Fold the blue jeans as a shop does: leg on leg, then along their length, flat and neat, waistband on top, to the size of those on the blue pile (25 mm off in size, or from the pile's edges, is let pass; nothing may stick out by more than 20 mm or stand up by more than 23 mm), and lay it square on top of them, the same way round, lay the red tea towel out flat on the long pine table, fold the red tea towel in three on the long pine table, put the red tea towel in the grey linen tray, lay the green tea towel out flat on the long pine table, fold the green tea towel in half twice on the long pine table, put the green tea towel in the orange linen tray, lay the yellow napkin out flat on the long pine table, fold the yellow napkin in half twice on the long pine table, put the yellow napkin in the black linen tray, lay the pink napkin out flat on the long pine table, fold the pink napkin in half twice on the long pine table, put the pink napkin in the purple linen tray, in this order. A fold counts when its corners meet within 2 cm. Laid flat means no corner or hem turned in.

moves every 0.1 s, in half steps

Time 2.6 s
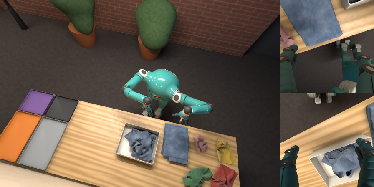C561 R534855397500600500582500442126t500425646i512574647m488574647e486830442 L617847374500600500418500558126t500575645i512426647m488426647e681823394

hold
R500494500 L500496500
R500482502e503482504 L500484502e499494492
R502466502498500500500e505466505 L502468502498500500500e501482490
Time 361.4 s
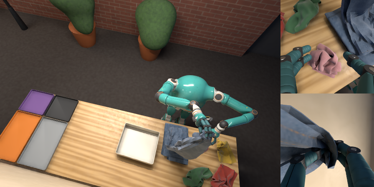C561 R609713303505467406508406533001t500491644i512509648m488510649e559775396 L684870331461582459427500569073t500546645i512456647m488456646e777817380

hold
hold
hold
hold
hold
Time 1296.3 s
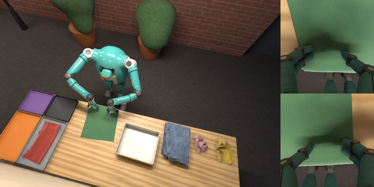C561 R392915430498600494403500523066t500458645i512541646m488541646e338832478 L447915417499600494403500523066t500542645i512460647m488459647e516856448

R503506528 L505504528
R504506526 L504504524
R503506522 L503504520501500504500
R502506516 L501504514
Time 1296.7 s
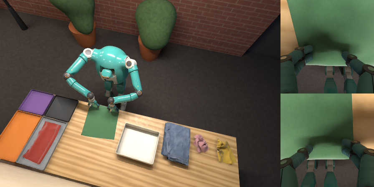C561 R392915435498600494403500523066t500458645i512541646m488541646e336831479 L447915422498600495403500523066t500542645i512460647m488459647e519856449

R501506512 L502506510
Rm500500501
hold
hold
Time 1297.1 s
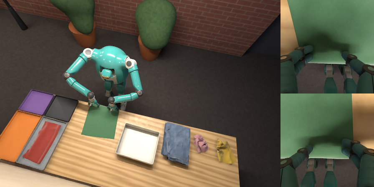C561 R392915436498600494403500523066t500458645i512541646m488541647e336831479 L448915423498600495403499523066t500542645i512460647m488459647e520856449

hold
hold
hold
hold
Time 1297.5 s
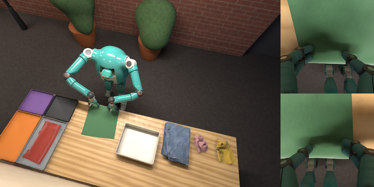C561 R392915436498600495403499523066t500458645i512541646m488541647e336831479 L448915423498600495403500523066t500542645i512460647m488459647e519856449

E500508
E500526
E500544
E500547
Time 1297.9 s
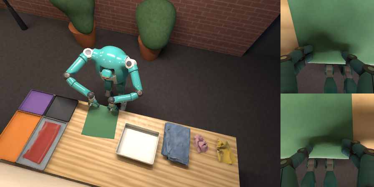C561 R392915436498600495403499522066t500458645i512541646m488541647e336831479 L448915423498600495403500523066t500542645i512460647m488459647e519856449

hold
Lm500499501
hold
hold
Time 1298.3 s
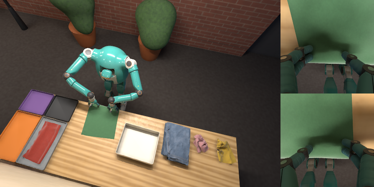C561 R392915436498600495403499522066t500458645i512541646m488541647e336831479 L448915423498600495403500523066t500542645i512460647m488459647e519856449

hold
hold
hold
hold
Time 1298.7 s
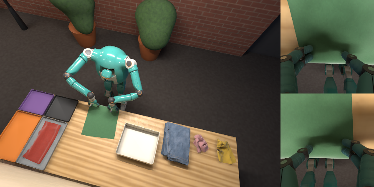C561 R392915436498600495403499522066t500458645i512541646m488541647e336831479 L448915423498600495403500523066t500542645i512460647m488459647e519856449

Lm500499500
hold
hold
Rm500500499
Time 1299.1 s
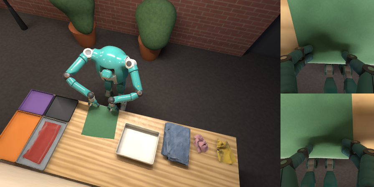C561 R392915436498600495403499522066t500458645i512541646m488541647e336831479 L448915423498600495403499523066t500542645i512460647m488459646e519856449

Rm500500499
R499502502t500505500i500495500m500495500 L500502500t500495500i500505500m500505501
R498486500 L500490500
R500470498500502498500t500505500i500495500m500495501 L500476498500498502500t500495500i500505500m500505500
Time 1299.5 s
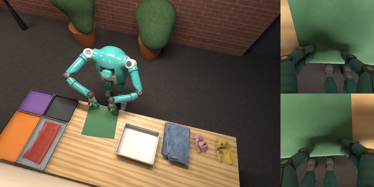C561 R392914436499600495403500523060t500461645i512538647m488538646e335831479 L448914423498600495403499523060t500539645i512463647m488462647e520856449

R499458494500504498500t500502500i500498500m500499500 L499458494500494502500t500498500i500501500m500501500
R498456492500512498500t500512498i500491499m500491499 L500452490500488500500t500488498i500509498m500509498
R496456491498522499500t500502500i500499500m500499500 L501452487499478502500t500498500i500502500m500501500
R493458489497532497500m500499500 L501456485499470504500m500501500
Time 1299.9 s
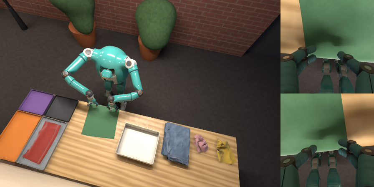C561 R392905435499600493405501532046t500469645i512532646m488532646e333826480 L448905421497600494401498514046t500531645i512469646m488468646e520852447

R495460487495536497500i500502501 L501462485497466505500i500497501
R493464487495536497500i500501500 L501466485497464505500
R491470488497534497500t500499500 L502470485499464504500
R491472488497534497500 L504470484499464504500t500501500
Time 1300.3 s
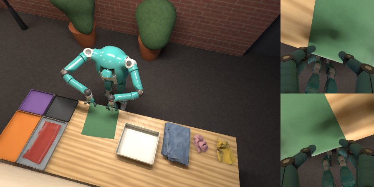C561 R390896432500600490417505555052t500465645i512534647m488534646e332822481 L448896418495600492401494488052t500535645i512466647m488466646e520850446

R489474488495536497500 L506474484499464502500
R489476488495536497500 L506474484497464503500
R489478488497536497500 L506476484497466505500
R489478488497534497500 L508476484497466505500
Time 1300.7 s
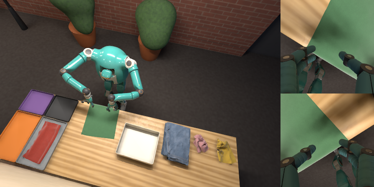C561 R388891429499599487435509576052t500465645i512534646m488534646e330819482 L449890414495599488408491462053t500535645i512466647m488466646e521848446

R489480488495534497500 L508478484499464504500
R491480488495536497500 L504478484497464505500e501484496
R493478487495536497500 L505478486497466505500e503476495
R495474487497534497500 L505476488499466504500e503480495
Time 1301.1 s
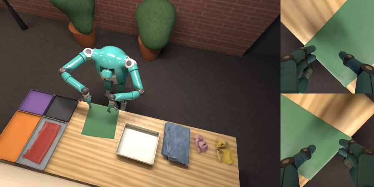C561 R386886426498599484458513590052t500465645i512534646m488534646e330817482 L451885411495599485422487439053t500535645i512466647m488466646e521845445

R495474489497534495500 L506476490499464504500e501486496
R494474491499536494500 L504476493501464506500e503480495
R496470491499536494500 L504474493502466508500e507472494
R499470488500534492500 L506474490504466507500e505478497
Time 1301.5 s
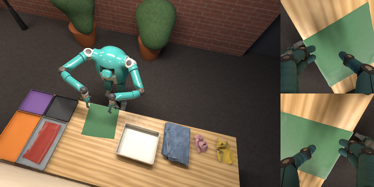C561 R384879424497599483483516597052t500465645i512534646m488534646e330814483 L452879409495599484441484421053t500535645i512466647m488466646e522840444

R500474490500534490500 L508476492504466507500
R498472490500534490500 L506470490504466507500
R498474492500534492500 L504474493504466509500e505478497
R498472490500534492500e502482501 L502474493504466509500e507470496
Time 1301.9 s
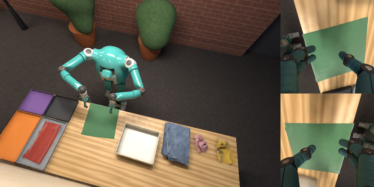C561 R384874422500599483510516598052t500465645i512534646m488534646e330813483 L453874407492599485465484408053t500535645i512466647m488466646e523837444

R498472490500534490500 L502474491504466507500
R498472492500534490500 L502472491504466507500
R500474492500534492500 L502476493504466509500
R501472489500534492500 L504474493502466510500
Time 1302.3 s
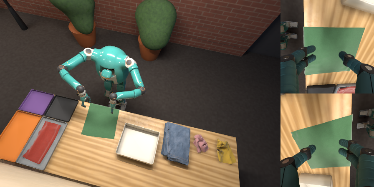C561 R384867420503598483536515592052t500465645i512534646m488534646e330809483 L453868405490599486491485402053t500535645i512466647m488466646e524833443

R504472491500534490500 L506474492504466507500e508476500
R502476493500534490500 L507474494504466507500e510468500
R500476494500534492500 L505472495504464507500e508476500
R502476493500534492500 L503476497504466509500
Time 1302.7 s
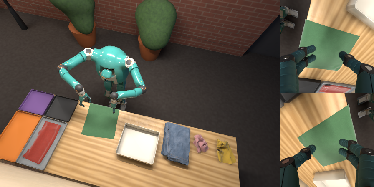C561 R384862418505598482559512580052t500465645i512534646m488534646e330807483 L454862404488598486518488402053t500535645i512466647m488466646e525828443

R504478493500530492500 L503478497504472507500
R503482495500524494500 L504482499503478505500
R502490500499516496500 L501486498501482504500
R502494500500510498500 L501492498500488502500
